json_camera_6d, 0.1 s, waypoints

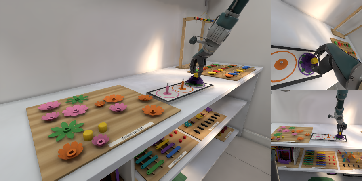R 331 -97 766, 1 94 35, -11 -34 93, 40, tips 15 20 124, 24 74 125, 7 74 125, -10 40 66, -21 39 60. Base. Camera 261, -2 -94 -35
{"arm": {"position": [0.331, -0.097, 0.766], "rotation": [-0.994, 0.052, -0.101, -0.112, -0.342, 0.933], "gripper": 0.040, "thumb": [0.015, 0.020, 0.124], "index": [0.024, 0.074, 0.125], "middle": [0.007, 0.074, 0.125], "ring": [-0.010, 0.040, 0.066], "little": [-0.021, 0.039, 0.060]}, "base": [0.000, 0.000, 0.000]}

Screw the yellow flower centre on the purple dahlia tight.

{"arm": {"position": [0.331, -0.095, 0.765], "rotation": [-0.998, -0.003, 0.064, 0.061, -0.347, 0.936], "gripper": 0.040, "thumb": [0.015, 0.019, 0.124], "index": [0.024, 0.075, 0.125], "middle": [0.007, 0.074, 0.125], "ring": [-0.010, 0.040, 0.066], "little": [-0.021, 0.039, 0.060]}, "base": [0.000, 0.000, 0.000]}
